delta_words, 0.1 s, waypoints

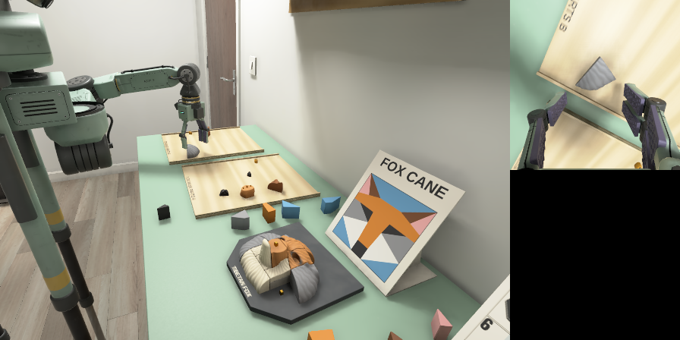R -223 392 1009, 0 100 0, 62 0 79, 80. Base. Camera 1311, 1 45 89, 100 -2 0

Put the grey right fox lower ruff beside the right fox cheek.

R right 1 down 14 near 1 B499499500
